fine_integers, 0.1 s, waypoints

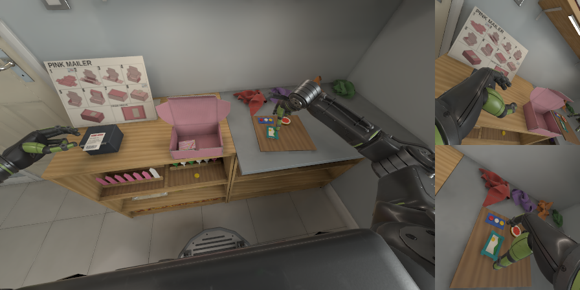R 547 -346 95, -1 0 -100, 94 -34 -1, 96, tips 15 -10 124, 24 101 126, 6 103 125, -10 40 66, -21 39 60. L 461 406 190, 29 -92 -26, -95 -30 0, 41, tips 15 -19 124, 23 -75 125, 6 -75 125, -10 -41 66, -21 -39 60. Base. Head -8 52. Camera 95 -10 542, 61 -9 -79, -14 -99 0
54709,-34583,9515,-25660,-18051,63,9600,1484,-1045,12356,2352,10136,12574,648,10338,12517,-976,4031,6598,-2140,3872,5979,46059,40649,18969,16521,-12095,12670,4111,1534,-1875,12395,2346,-7479,12522,599,-7494,12539,-958,-4053,6606,-2108,-3891,5961,0,0,0,-1409,9060

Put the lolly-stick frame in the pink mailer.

54773,-34653,6164,-25660,-18056,43,9540,1482,-866,12349,2352,10235,12574,649,10185,12519,-977,4032,6609,-2119,3873,5987,46117,40684,18928,16509,-12193,12676,4116,1458,-1912,12398,2343,-7486,12520,596,-7500,12535,-963,-4085,6588,-2086,-3884,5965,28,47,3,-1395,9023
